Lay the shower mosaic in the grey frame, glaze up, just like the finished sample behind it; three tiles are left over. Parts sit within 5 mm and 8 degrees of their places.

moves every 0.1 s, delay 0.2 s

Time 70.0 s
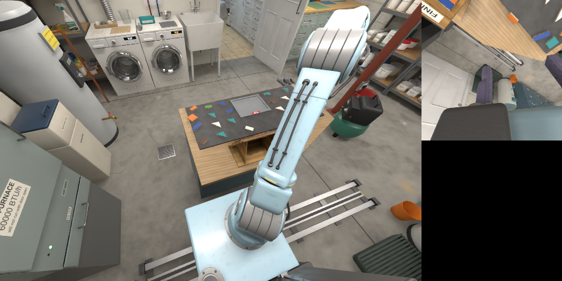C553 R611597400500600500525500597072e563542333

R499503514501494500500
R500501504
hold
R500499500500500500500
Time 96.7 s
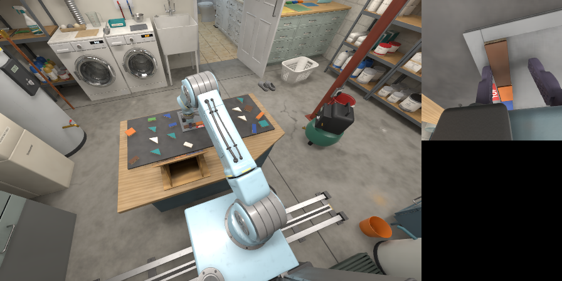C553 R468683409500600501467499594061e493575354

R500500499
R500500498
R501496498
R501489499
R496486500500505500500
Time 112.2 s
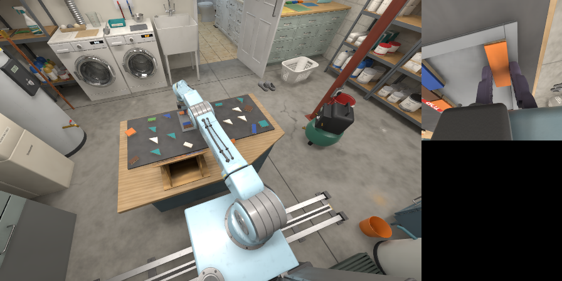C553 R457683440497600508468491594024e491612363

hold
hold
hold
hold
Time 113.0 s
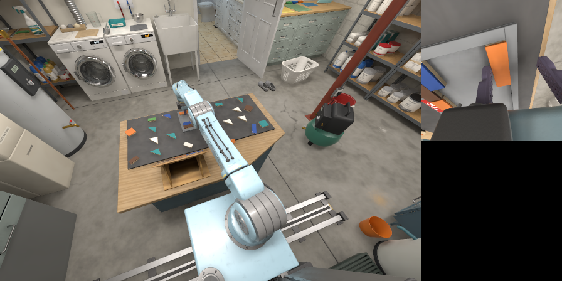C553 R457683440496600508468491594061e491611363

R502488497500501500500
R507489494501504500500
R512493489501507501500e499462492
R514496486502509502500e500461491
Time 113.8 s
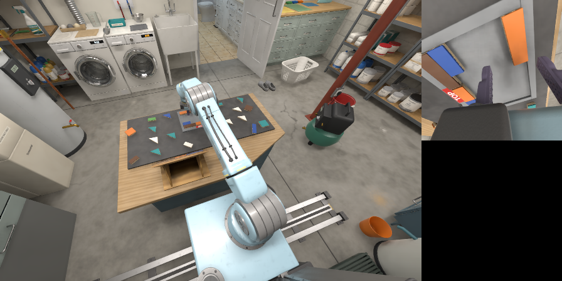C553 R466677431495599513489487598061e492584358

R531498471503519505500
R535498468504522505500
R538499465504524506500
R542501461504526508500
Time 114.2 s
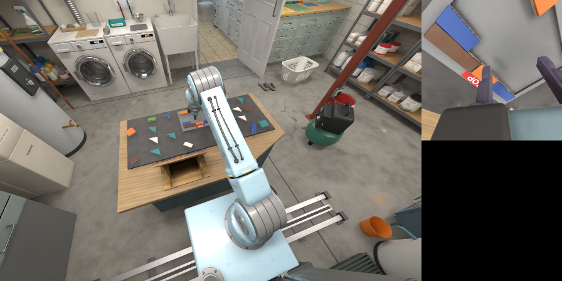C553 R479676419492598521519481596061e497567352

R544501460504527509500
R542502461504526510500
R540503463503524510500
R539503465502523510500
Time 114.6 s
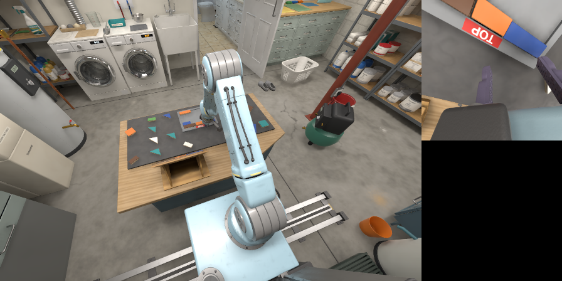C553 R498676402489594531558481579061e514555349

R538503465503522510500e555494500
R538504466503522511500e553498499
R536505466502522512500e557503499
R531504472502518510500e551506499
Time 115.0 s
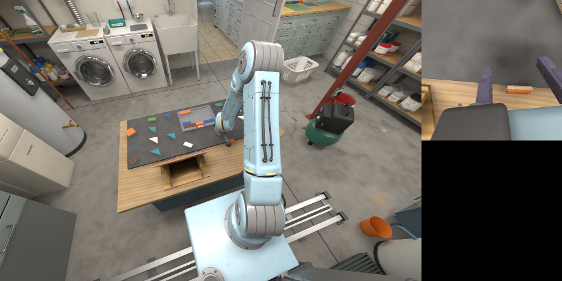C553 R515677386487591539584489553061e539552349

R522503480501513507500e539507498
R510502490
R503501497500502501500
hold
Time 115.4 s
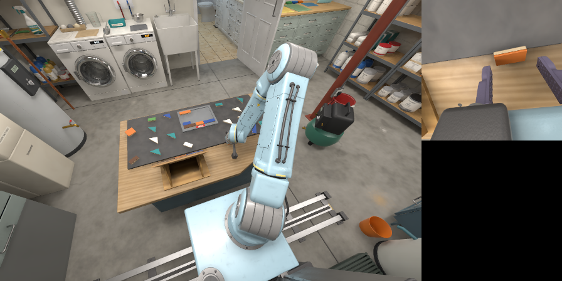C553 R525678377485589544594498535061e555554348

hold
hold
hold
R499509504505499502500
R498518507509499503500
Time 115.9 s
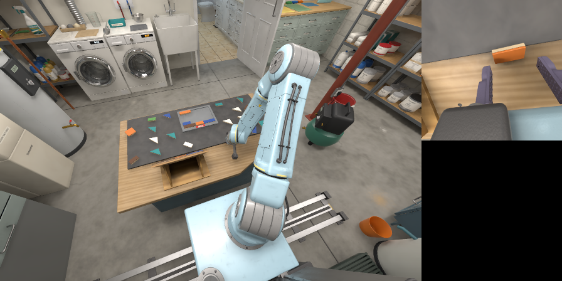C553 R525678377486589544594498534061e555554348

R498517507506500503500
R497510505503500501500
R499505503
hold
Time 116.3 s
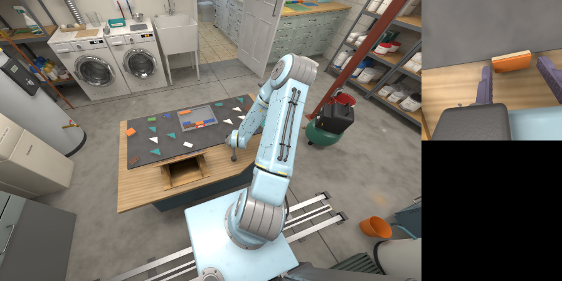C553 R524684380482584552594498535061e560564354

hold
hold
R500500500500500500486
hold
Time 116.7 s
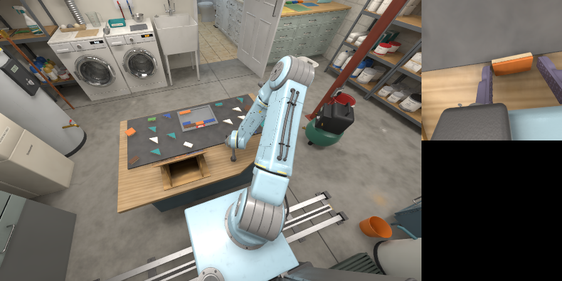C553 R524685380482584552594498535061e560564354

hold
hold
R500500500500500500492
hold
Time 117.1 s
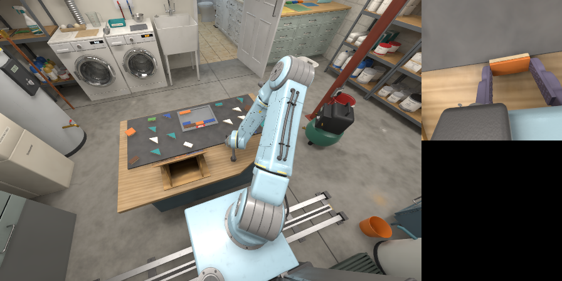C553 R524685380482584552594498535050e560564354

R500498499
R502488493500500500504
R503479489499500500500
R494482497498500500500
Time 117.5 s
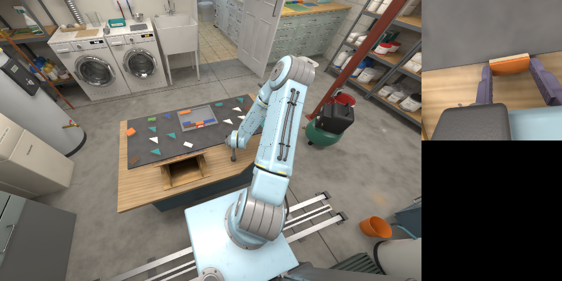C553 R524683379482584552594498535050e560562352

R482490512496500499500
R470494523494500498500
R464494528493500498500
R461494530493500498500
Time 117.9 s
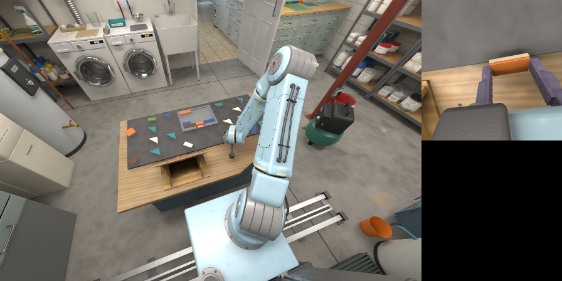C553 R517677383484587547594499535050e550555350

R462496529493501498500e445496499
R464496527493501498500e442499497
R466497525493500498500
R467498524494500498500
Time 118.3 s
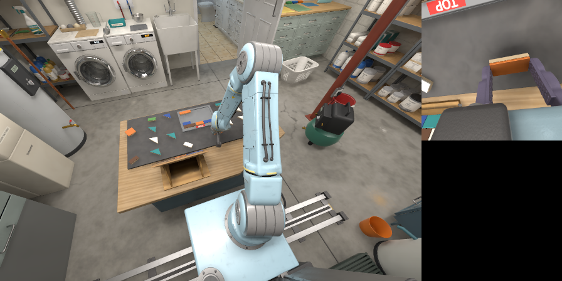C553 R501676395486592537594500534050e526553349

R464498527494501498500
R462499529493501498500e440521493
R459499531492500497500e448529497
R458500533491500497500e455536502
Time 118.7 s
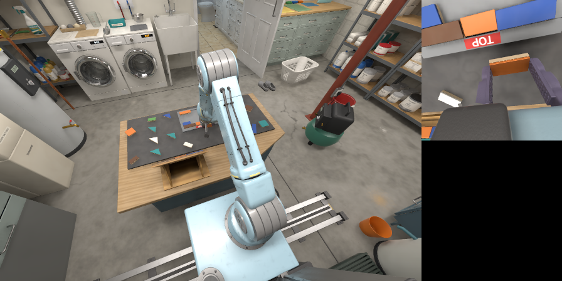C553 R485675407489596527594501534050e499559346

R459501531492501498500
R462502528493501498500
R466501526494500498500
R470501523495500499500
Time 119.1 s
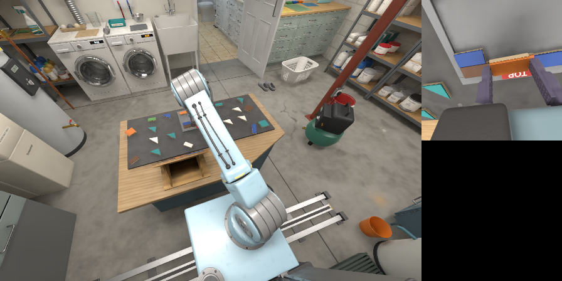C553 R467675421494599515594501533050e483575348

R474502520495500499500
R477501519495500499500
R480501516496500499500
R483501514497501500500
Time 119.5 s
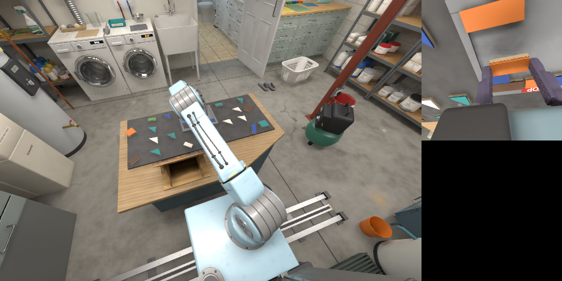C553 R455676430496600507594501533050e480593354

R487501510498501500500
R494502505
R498500501
hold
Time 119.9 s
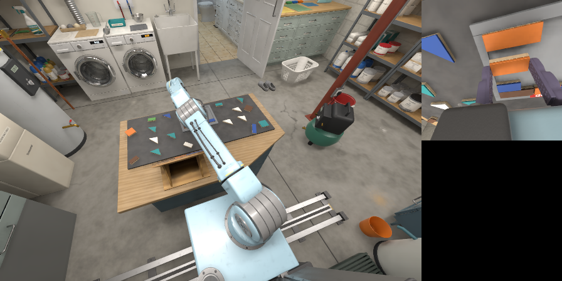C553 R450677434497600504595502532050e482607358

hold
R500503500500499500500
R499507500
R499512500500499500500
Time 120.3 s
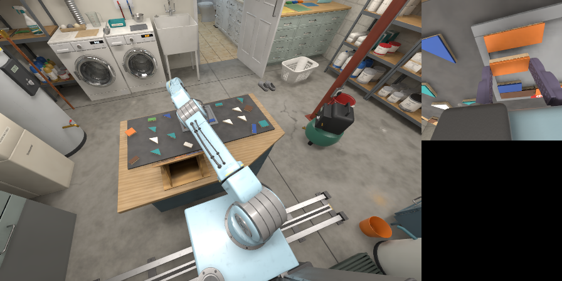C553 R450677434497600504595502533050e482607358

R500513500
R499509500
R497505500
hold
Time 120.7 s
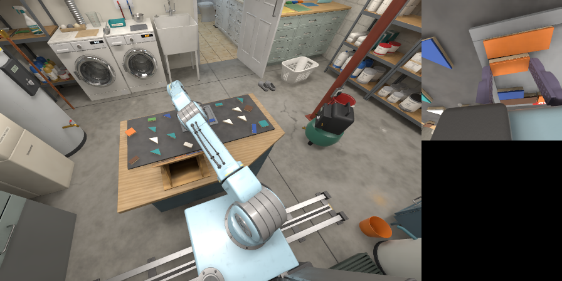C553 R450682434497600504594502533050e482611358

hold
R499500500500500500514
R499500500500500500511
hold
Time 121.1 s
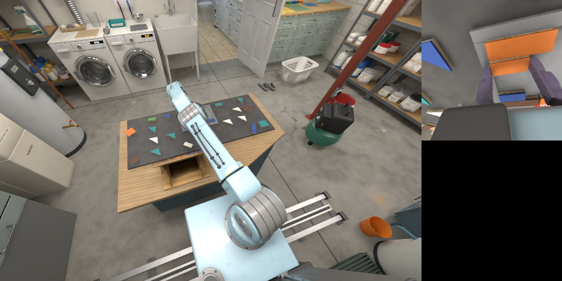C553 R449682434497600504594502533051e482612359

hold
hold
R499500499
R498498499
R498492499
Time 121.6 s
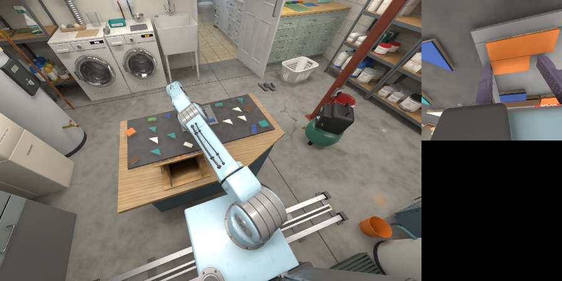C553 R449682433497600504594502533061e482612358

R502487500
R514488501500498500500
R527493503499495499500
R540495506499493499500
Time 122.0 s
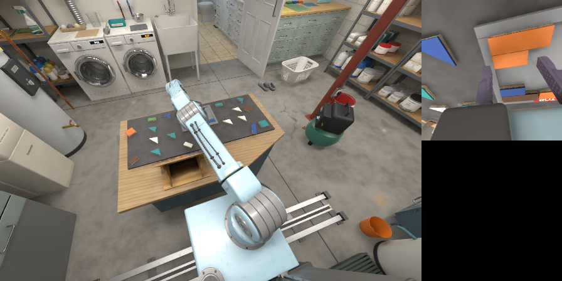C553 R451678434497600504594502535061e482606358

R550496507500491499500
R557496508500489499500
R559497508500489499500
R560498508500489499500e527485509
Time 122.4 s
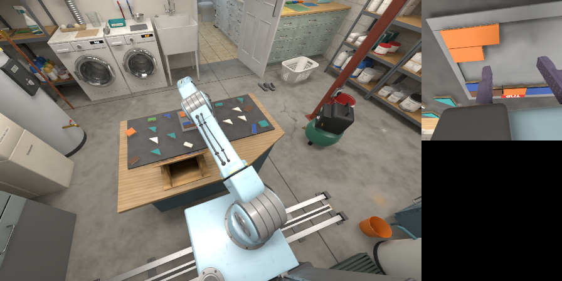C553 R471676437498600503588501547061e490596361

R560498508500489500500
R560500509500489499500
R560500509499489499500
R559501508499489499500
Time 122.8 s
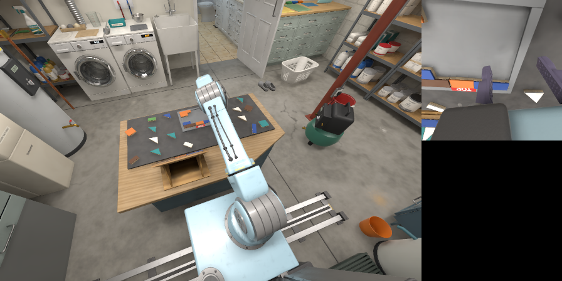C553 R498675440498600503579500561061e504590365

R560501508500489499500
R560502508500489499500
R560503509500489499500
R560503509500490500500
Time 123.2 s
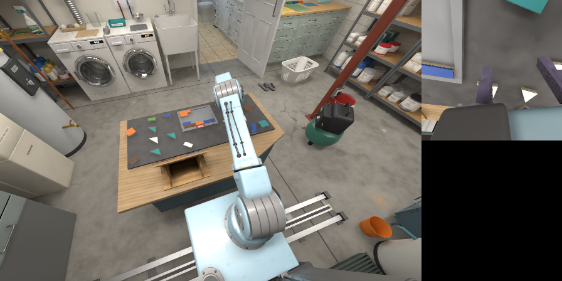C553 R525676444499600501567499574061e521591369

R560503508500490500500
R556503508500490499500
R551504508499490499500
R540504506499492500500
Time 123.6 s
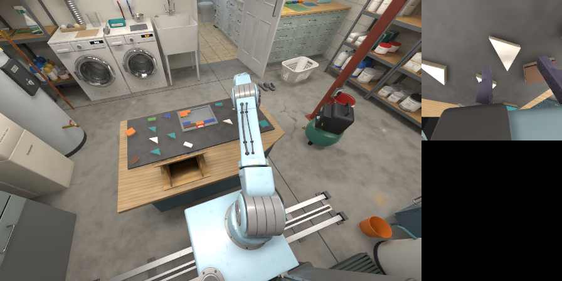C553 R550677448500600501555499584061e538598371

R528503504500495500500
R514501502
hold
hold
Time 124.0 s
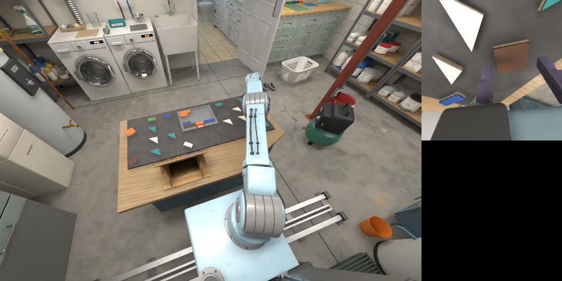C553 R563678450500600500547500588061e547607372

hold
R501507500
R502513500
R501514500
R500509500
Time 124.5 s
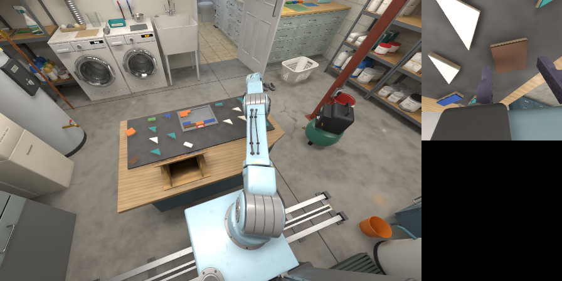C553 R564681450500600500547500588061e547609372

R500505500
hold
hold
R500500500
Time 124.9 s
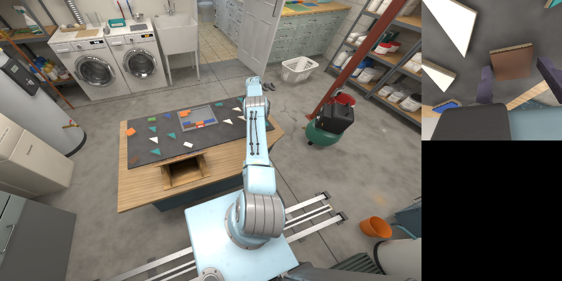C553 R564684450500600500547500588061e548611372

R500500500500500500486
hold
hold
hold
R500500500500500500492
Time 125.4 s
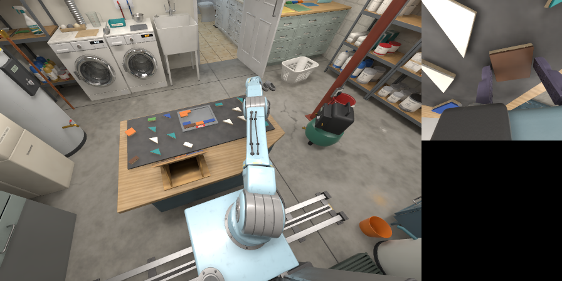C553 R564684450500600500547500588051e548611372

hold
R500499500
R499492500500500500504
R498484500
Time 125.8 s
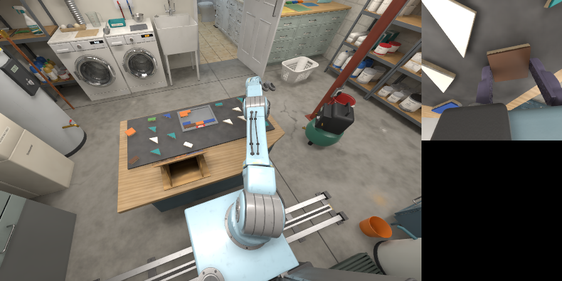C553 R564684450500600500547500588050e548611372

R488485497500502500500
R475490494500505500500
R460494491500508500500e468470497
R451494489500509500500
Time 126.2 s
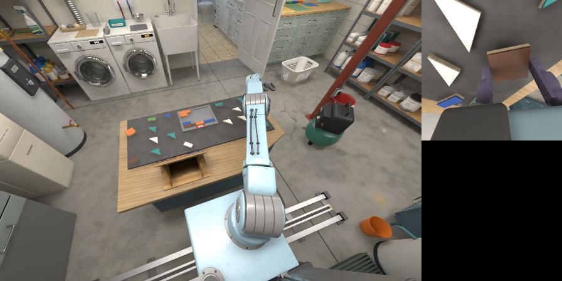C553 R560679449500600500549500587050e543602372

R446495487500510500500
R443495487500511500500
R442497487500511500500
R442498487499511500500
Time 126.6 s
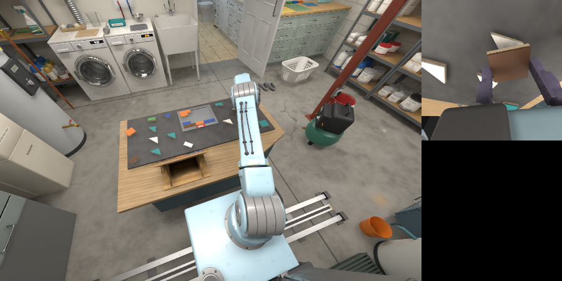C553 R539677444500600501562499579050e526590369

R443498487499511500500
R442499487500511500500
R441499487500511500500
R441500487500511500500e459500487
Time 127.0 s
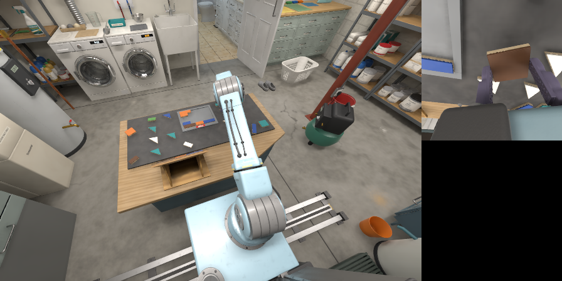C553 R513676438500600500574500567050e510585365

R442501487500511500500
R442501487500511500500
R442501487500511500500
R442502487500511500500
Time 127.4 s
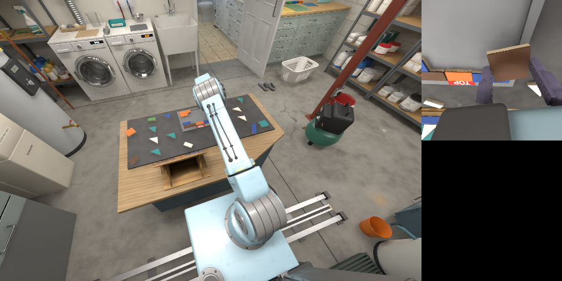C553 R487676432500600500585500553050e493587359

R445503488500510500500
R451502489500509500500
R462502491500507500500
R472502494500505500500
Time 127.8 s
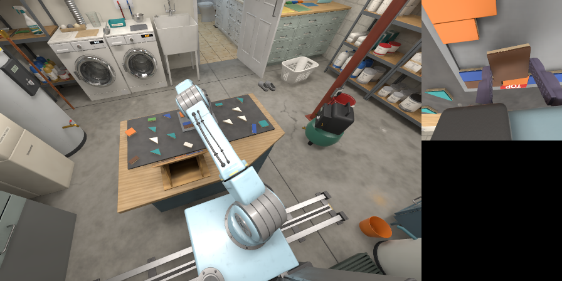C553 R463677427501600501592499539050e481592354

R486501497500503500500
hold
hold
hold
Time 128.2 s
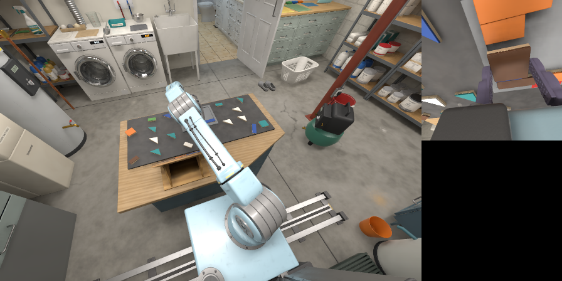C553 R453678424501600500595499532050e477595352

hold
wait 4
R501503501
R501506501
R500511501
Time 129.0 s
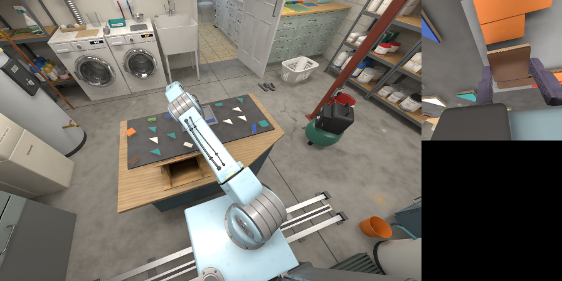C553 R453678424501600500595499533050e477595353

R499513500
R499510500
R498504500
hold
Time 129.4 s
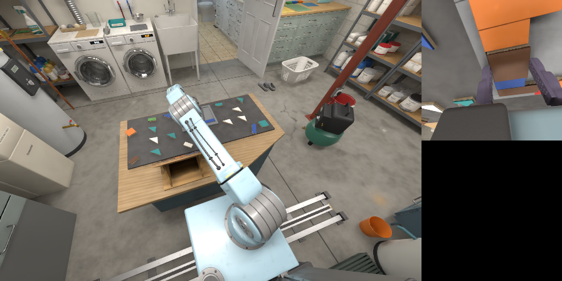C553 R453683424501600500595499533050e477598353

hold
hold
R500500500500500500515
R500500500500500500508
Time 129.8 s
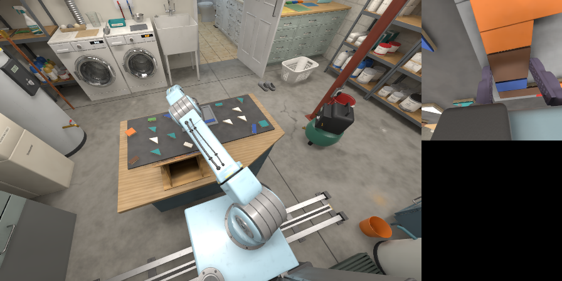C553 R452683424501600501595499533050e477599353

hold
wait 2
R499500499
R498498499
R498492499
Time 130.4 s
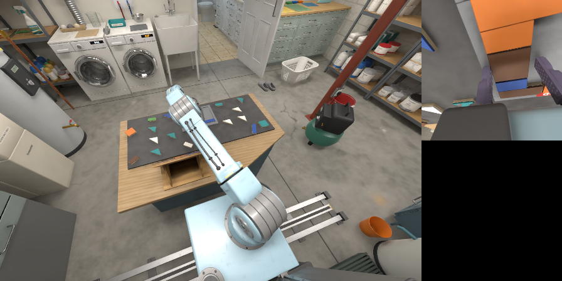C553 R452683424501600500595499533058e477599353

R502487499
R513488498500502500500
R526493497500504500500
R540495495500505500500e510474499
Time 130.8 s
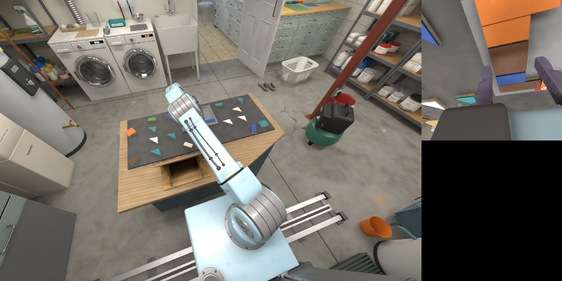C553 R454679424501600501595499531058e477594352

R550495493500505500500e514471498
R555496492500506500500e518471499
R558497491499507500500
R559498491499507500500
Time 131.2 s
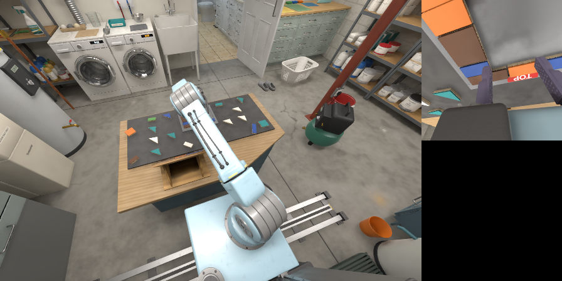C553 R475677421500600501597499523058e483582352

R560498491500507500500
R559499492500507500500
R559500492500507500500
R560501492500507500500
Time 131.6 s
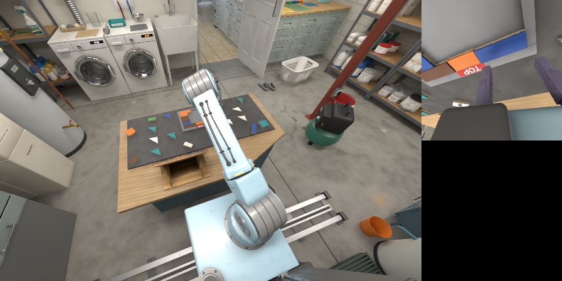C553 R501676417500600500599500513058e496572354

R559501491500507500500
R559502491500507499500e528494506
R558502492500507499500e528497506
R559502492500507500500e533498507
